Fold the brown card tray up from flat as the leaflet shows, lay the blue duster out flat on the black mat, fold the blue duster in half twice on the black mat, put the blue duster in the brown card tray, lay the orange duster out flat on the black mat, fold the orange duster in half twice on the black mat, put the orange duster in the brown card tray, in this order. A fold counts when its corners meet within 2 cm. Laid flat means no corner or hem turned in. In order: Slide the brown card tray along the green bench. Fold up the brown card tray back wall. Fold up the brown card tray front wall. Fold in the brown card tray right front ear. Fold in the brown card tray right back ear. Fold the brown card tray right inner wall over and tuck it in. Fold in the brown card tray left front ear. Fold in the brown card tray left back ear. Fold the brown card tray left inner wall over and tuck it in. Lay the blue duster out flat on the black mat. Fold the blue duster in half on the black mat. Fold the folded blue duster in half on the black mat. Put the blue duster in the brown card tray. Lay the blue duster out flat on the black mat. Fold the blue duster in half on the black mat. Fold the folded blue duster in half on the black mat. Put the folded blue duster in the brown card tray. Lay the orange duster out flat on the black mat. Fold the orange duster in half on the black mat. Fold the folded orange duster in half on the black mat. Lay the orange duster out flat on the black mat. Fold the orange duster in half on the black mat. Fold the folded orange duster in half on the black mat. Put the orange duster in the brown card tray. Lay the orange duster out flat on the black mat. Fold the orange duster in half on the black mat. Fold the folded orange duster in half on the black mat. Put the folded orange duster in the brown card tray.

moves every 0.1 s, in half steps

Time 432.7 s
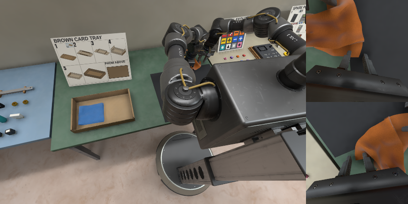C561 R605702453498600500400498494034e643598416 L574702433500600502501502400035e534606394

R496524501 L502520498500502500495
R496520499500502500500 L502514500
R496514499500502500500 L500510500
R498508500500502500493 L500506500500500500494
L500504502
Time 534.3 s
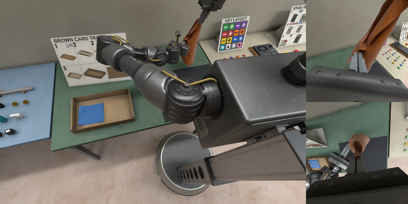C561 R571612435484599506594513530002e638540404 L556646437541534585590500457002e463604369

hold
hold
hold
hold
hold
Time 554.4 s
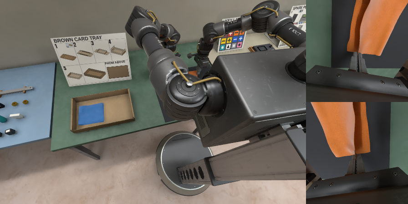C561 R591697420505598479477522595002e635591415 L534696410505598479523478405002e495589390

R494530521492500499500 L496534524492500499500
R497522518492500497500e473528493 L497524520492500499500
R498518512 L498520514
R497514508 L496516510
hold
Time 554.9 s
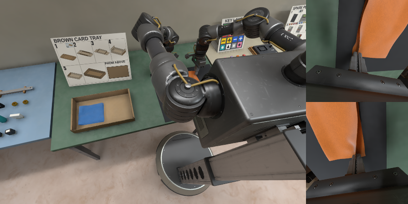C561 R590702423507597475478526594002e628597413 L533702414506597475522474406002e501595391

hold
hold
L500500500
hold
hold
hold
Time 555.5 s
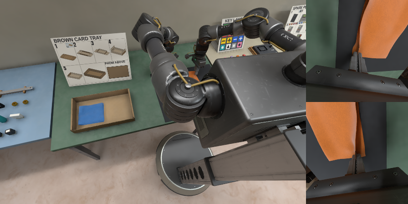C561 R591702423507597475478526594002e628597413 L533702414506597475522474406002e501596391

R499502504498500500515 L499500504504500501514
R498502510500500500517 L496502510506500501513
R498502514 L496502513510500502500
R497500516504500503500 L496502512510500502504
R497502516508500503500 L498500510510500502500
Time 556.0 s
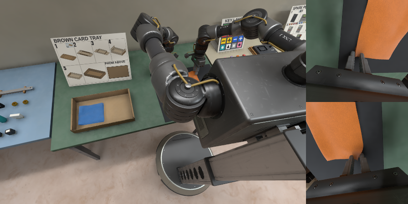C561 R590702426506597475477525594019e627598412 L532702416505598480523480405016e499595391

R497502516513502504500 L499502508510500504500
R495502515516500503500 L499502508510500504500
R495502515516500503505 L498502510510500502500
R495504515513500504500 L496502512510500502500
R495504517512500504500 L496502510510500502500
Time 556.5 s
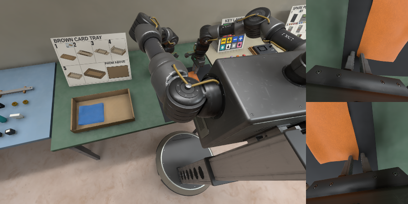C561 R589703429504599486477515596024e630597413 L532703418503599488523487404016e498595390

R497502518510500504497 L498502510508500503500
R495500515510500502500 L498500510508500501500
R496498513508500501500 L499498508506500501500
R496492512506500501500 L499492508506500501504
R496482510506500501500 L501482506
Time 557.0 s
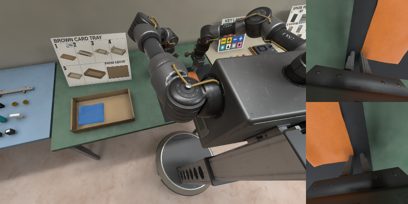C561 R588703433502600494477506597021e631596413 L531703421502600494523494403016e497594390

R499470508506500503509 L503470507504500503514
R500460502506500503500 L508460501508500503500
R503458496508500501500 L512456498510500502500
R501470496506500501500 L509470495
L503486496
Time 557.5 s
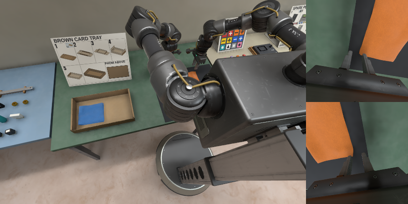C561 R588694434500600500477500597030e635590415 L533694421500600500523500403030e495588390

hold
hold
hold
hold
hold
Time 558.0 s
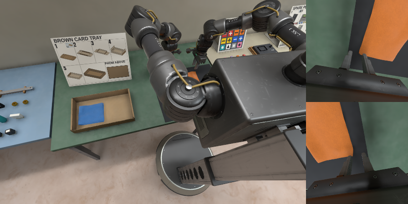C561 R588694434500600499477501597030e635590415 L533694421500600500523500403030e494588390

hold
B499500500
B491500500
B476500500
B460500504
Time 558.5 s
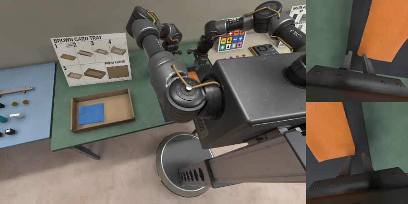C561 R590695432500600499478501598030e637590410 L534695420501600499522499402030e496588387

R504492488 B450499508
B449499507
B454499505
B464499504
B482499504
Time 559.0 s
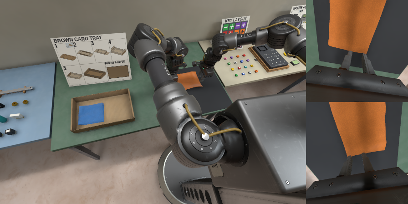C561 R593693403500600501477499597030e640590387 L538692391500600501523501403030e499588362

hold
hold
hold
hold
hold
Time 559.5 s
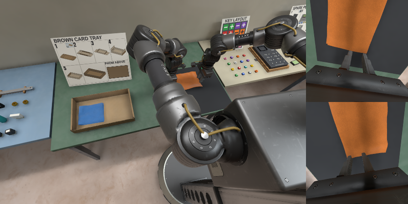C561 R592694404500600499477501597030e640590386 L537694392501600500524500403030e499588360

hold
hold
hold
hold
hold
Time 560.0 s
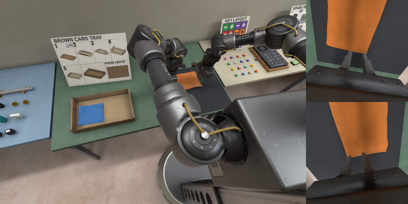C561 R593694405500600499477501597030e640590386 L538694392501600500523500403030e499588361

R513496496 L506498501500508500504 B500500500
R523492494 L509500506500516500511
R540488491 L517502509500526500500
R551484484 L521500510500532500507
R558482479 L523500508500538500500
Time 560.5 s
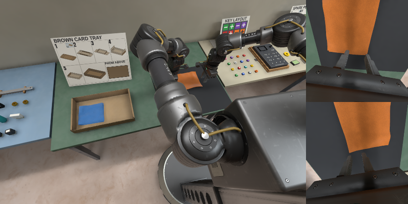C561 R598693403500600499477501597030e648587387 L540694393501600500511499401047e502588362

R557482477500500502504 L523500510502538500507
R551486472499500504500 L523500510500538500500
R548488468 L524500512500538500507
R545490461497500506500 L524500512500538500500
R542492456497498508500 L523500510502538500507
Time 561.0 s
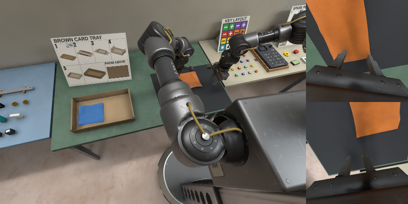C561 R612689395497600499477500597034e664584388 L546694396500600499475500403062e510587364

R537496449496498510500e560494494 L523500510502538500500
R533498447499500508500 L523500510500538500507
R532498445498500510500 L523502510500538500500e526506504
R532498444498500510503 L523502510500538500506e520512503
R532500445496498510500 L523502510500538500500
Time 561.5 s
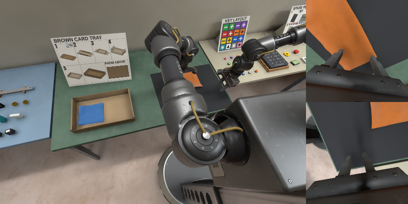C561 R621688382489599498476499597036e679583386 L552694399500600500445500417082e516587365

R529502446496498510500 L523504510500538500506
R521496459498500510500 L524500514502538500500e526504502
R516500466499500506500 L523506510502538500505
R509500481 L523508510500538500500e524514502
R503502492498500502504 L520512512500538500503
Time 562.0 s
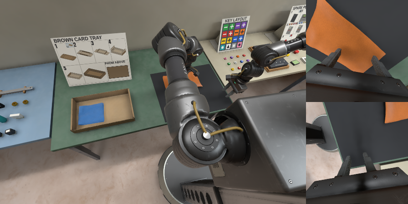C561 R626688373483599497476499597037e689586384 L557695401500600500423500437093e522589366

R500498500 L522510514500538500500e528516501
R500496502500500500500 L522508516500538500503
R500500500500500500497 L525514510500538500500e529524499
L521518510500538500500
R500498500500500500500 L519512509502532500500e518524499
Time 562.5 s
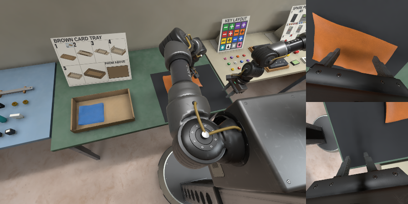C561 R626688373483598496476500597037e689586384 L563699404500600500405500469099e530594366

L513510508502522500500
L506516503500512500500
L502522500500504500504e507526497
L500522498
L500518500
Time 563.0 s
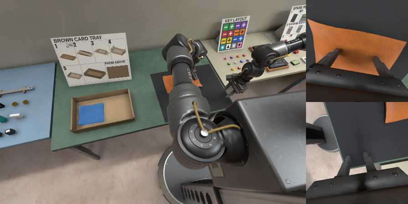C561 R626688373483598496476500597038e689586384 L565703405500600500402500479103e532600365

L500508502500500500497
hold
hold
hold
hold
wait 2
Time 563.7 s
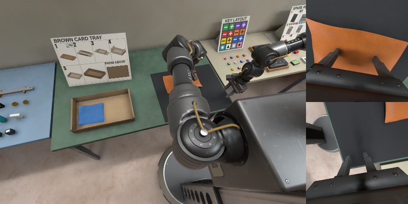C561 R626688373483598496476500597038e689586384 L565704405500600500402500479100e533600365

L501500496
L501500492500498500500
L502500488500490500500
L502500486500484500500
L503500482500478500500
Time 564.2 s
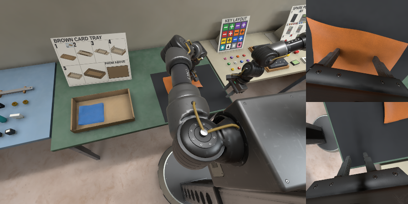C561 R626688373483598496476500597038e689586384 L565704404500600500404500473100e531600365

L503500482500476500500
L503500482500472500500
L503500482500470500500
L503500480500468500500
L504500478500466500500
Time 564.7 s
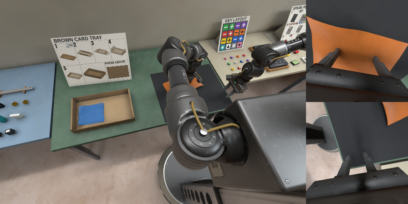C561 R626688373483598496476500597038e689586384 L566704399500600500413500451100e527602365

L504500476500464500500
L506500477500462500500
L506502477500462500500
L506502477500460500500
L504500476500460500500
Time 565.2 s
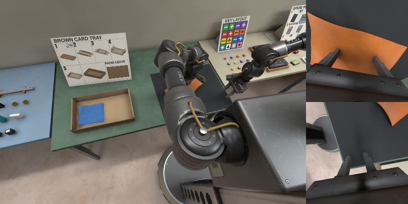C561 R626688373483598496476500597038e689586384 L568704393500600501436500423100e524605364

L504500476498460500500
L504500476498460500500
L506500479500460500500
L506500477500460500500
L506500477500460500500
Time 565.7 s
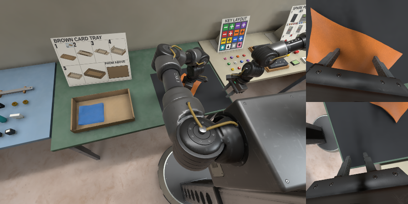C561 R626688373483598496476500597038e689586384 L569704388500600500463500407100e521608363

L504500478500460500500
L504500478500462500500
L504500478500464500500e492506497
L505500481500466500500e496496499
L505500483500466500500e500490502
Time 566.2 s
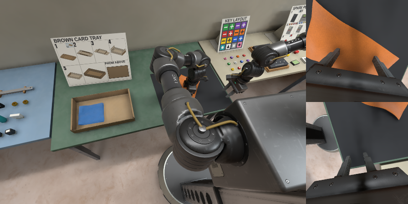C561 R626688373483598496476500597038e689586384 L570704382500600500497500400100e519610362

L505500483500468500500
L503500482500472500500
L503500484500474500500
L500500486500476500500e498500500
L502500488500480500500
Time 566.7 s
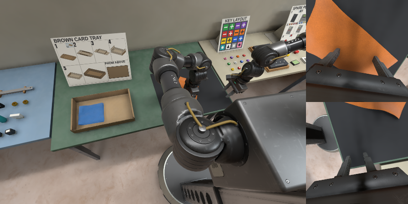C561 R626688373483598496476500597038e689586384 L570704378500600500521500402100e518611362

L501500494500488500500
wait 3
L500502500
L500504500
hold
L500504500
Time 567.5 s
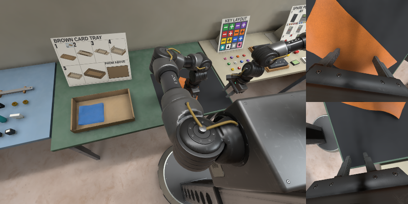C561 R626688373483598496476500597038e689586384 L571704378500600500524500403100e518611362

L500504498500494500500
L503504496500486500500
L503504494500478500500
L503504492500474500500e500502500
L504504490500472500500e504494503
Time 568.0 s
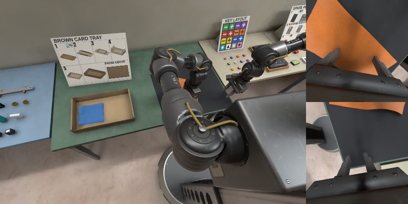C561 R626688373483598496476500597038e689586384 L571704377500600500539500408100e518611362

L504504490500470500500e506488503
L504504490500470500500
R500502500 L504504490500470500500
L504504490500470500500
L503504492500472500500
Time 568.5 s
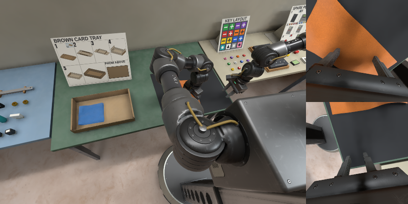C561 R626688373483598496476500597038e689586384 L572704375500600500558500419100e519611362

L503504494500476500500e502502500
L501504494500480500500
L501504496500488500500e504496503
hold
hold
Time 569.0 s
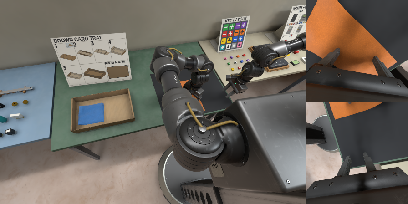C561 R626688373483598496476500597038e689586384 L573704374500600500569500427100e519610362

hold
R491502494 L500494498
R478504484500500502500 L498484498500500500493e501478506
R458508471499500504500 L495470491500506500500
R446510460501500506500 L491464480500512500482e490458509
R442510458501500506500 L486470465500520500500
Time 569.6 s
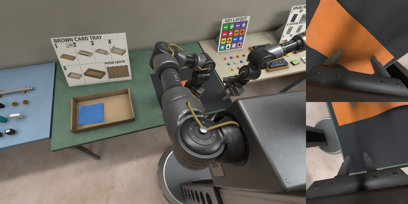C561 R619689368481598496476499597038e683589385 L572700372500600500566500425081e518605363

R446510460499500506500e450518510 L481482456502526500487
R449510465499500506500 L480492452502528502500
R449510467499500506500 L480494452502528502488
R448512469 L480496452500528502500
R448512471501500504500 L480498452500530500489
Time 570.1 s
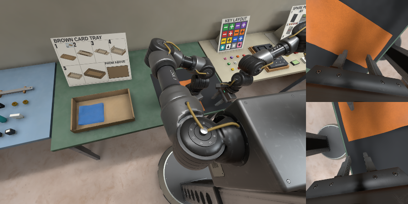C561 R606692359476597495476499597038e671594387 L567697361499600502547502412056e513602363

R448518473 L480500452500530500500
R447520477500500502500 L480502452502528500492
R450522481500500502500e447522499 L484506451502524502500e496504499
R458520487 L486512453500518502500
R467518490 L492514462500512500500
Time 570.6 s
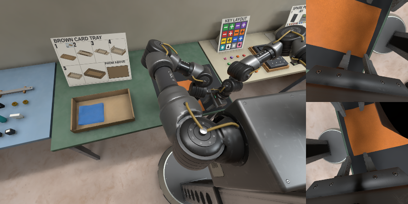C561 R594697354474597496476498597038e658600387 L563698349499600503527503404037e511604362

R477512494 L496514475
R488506498 L498510486
hold
R500500500
hold
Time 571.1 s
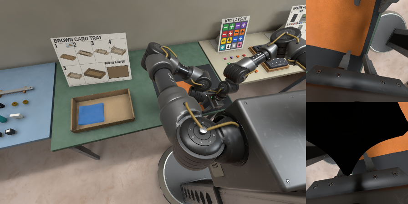C561 R591698353474597496476498597038e654602386 L562700345500600503524503403037e510606361

hold
R500510498 L500510500
R500522498 L500520500
R500528498 L500524498
R500524500 L500522498
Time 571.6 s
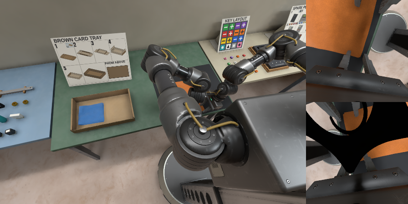C561 R591702353474597496476498597038e655605386 L562703345500600503524503403037e510609361

R500518500 L500516498
R502512498 L498510498
hold
R500504500
R500504500 L500506500
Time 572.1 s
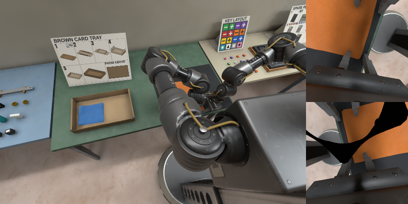C561 R591704353474596496476497597038e655607385 L562704345500600504524504403037e510610360

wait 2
R500504502498500500494 L498506502498500500494
R499504504498500500489 L497506504500500500489
R499504508 L497506508
R499504506500500500494 L497506508500500502486
R499504508 L497506508
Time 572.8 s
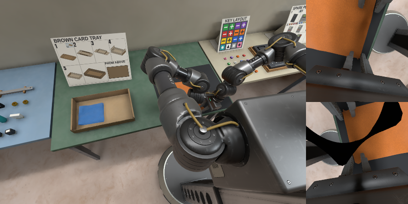C561 R591704354474596496476497597022e655607385 L562704346499600504524504403021e510610360

R499506508500500500494 L497506508498500500494
R499506508 L497506508
R501504508498500498494 L495506505498498500494
R500504510 L495506507
R500504510500500498497 L495506507500500502497
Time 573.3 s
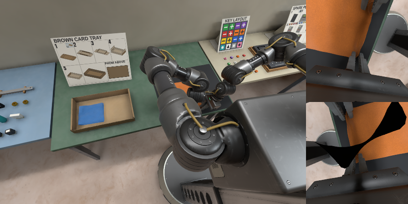C561 R590704355474596496476498597011e655606385 L562704347500600503525503403011e509610360

R499504508 L494506509500500502500
R499504508502500500495 L497506508498500502495
R499504508 L496506510
R499506508 L497506508500500500500
hold
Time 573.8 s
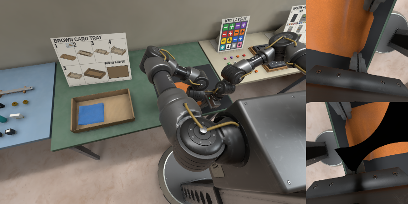C561 R590704356474596497476497597002e655606386 L562704349499600503524503403002e509609360

hold
hold
R501500504 L498502502
R501494504 L495496503
R500484502e495480505 L497484504
R498472502 L499472504
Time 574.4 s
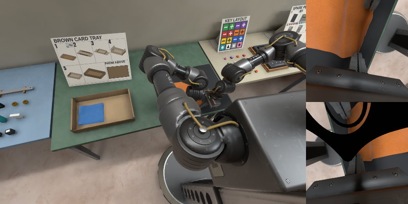C561 R590703357474596497476497597001e655605386 L561703350500600503524503403002e508608360

R497462504 L499462506e503462509
R499460508 L497460508
R499472506 L497472506
hold
hold
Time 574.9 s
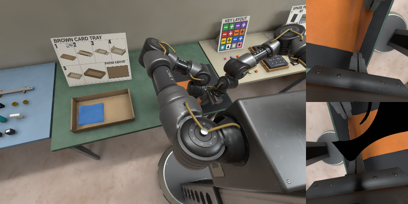C561 R589695358474596497476497597001e655598387 L561696351499600503524503403002e508601362

hold
L500500500
R499488508 L499488508498500500500
R497466520496500499500 L496466522494500499500
R494450535492500499500 L492450537492500499500
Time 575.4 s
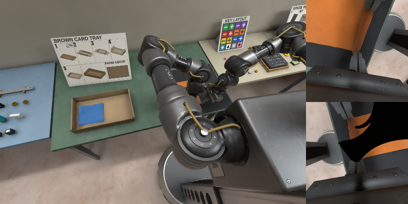C561 R589691361474596495476498597001e656596387 L560692354500600501524501403002e507599362

R490446545492500497500 L488448547494500499500
R487454555494500497500 L487456555494500499500
R483462562494500499500 L485462562494500499500
R484472570494500499500e496470501 L482472570494500499500
R483482574496500499500 L481484574496500499500
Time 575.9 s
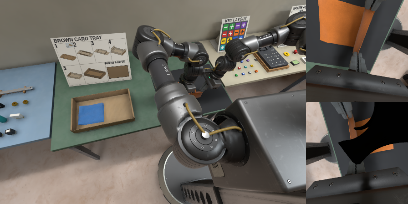C561 R585681376476596490476504597001e657586388 L557682369501600496524495403002e502589361

R481494576496500499500 L481496576496500499500
R481508574496500499500 L479508574494500497500
R481516574496500499500 L481516574
R482528570496500497500 L482526570496500499500
R483534566496500497500 L483534564496500499500
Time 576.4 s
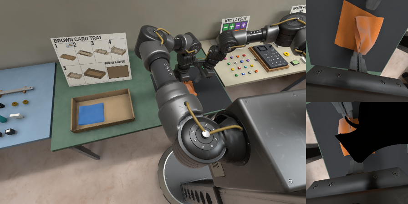C561 R581684392477596486475508597000e650587388 L552685385502600492524491403002e505589362

R486540560496500499500 L484538558496500499500
R489542553496500499500 L487542551496500499500
R491544543496500499500 L491542541496500499500
R492540535496500499500 L492540533496500499500
R495534528496500499500 L494536525496500499500
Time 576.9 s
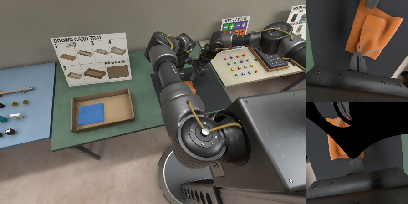C561 R578694405478596482475513596000e638596385 L549695397503599487524487404002e514596364

R495526519 L496528522494500499500
R496522513496502497500 L497522516
R496516510 L498514510496500499500
hold
hold
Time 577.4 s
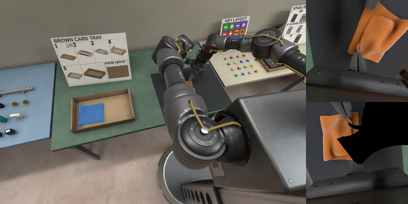C561 R577699408479595479476515596000e631601382 L548700401504598483524483404002e522601364

hold
hold
R502498500500506498507 L502500502500502498500
R502496500501516496511 L501502504502504498500
R502494500501528492500 L501504506503506496500
R502492500502534490511 L501504506503508496500
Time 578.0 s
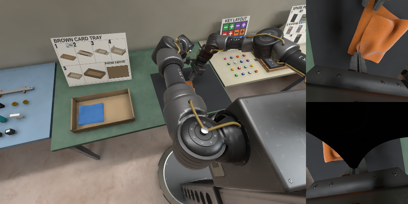C561 R578699408479596482486515598011e633600382 L549700401505599484521483404002e522601364

R500492500502538488500 L499504508505508495500
R500494500502540488505 L499504508505508495500
R500498498502540486500 L499504508505510495500
R501500496502540488504 L501504508503510496500
R501500494502538488500 L501504506503508496500
